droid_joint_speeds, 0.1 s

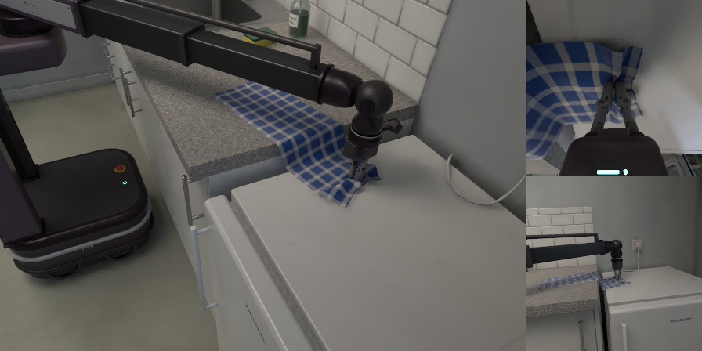R joints 57 312 312 0 -90 113, 653 -922 864, 0 0 -100, 17 -99 0, 4. Torso joints 557. Camera 152 -1450 1473, 34 67 -66, 90 -43 3

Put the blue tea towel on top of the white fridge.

[0.00, 0.001, 0.001, 0.00, 0.01, 0.00, 0.49, 0.001]
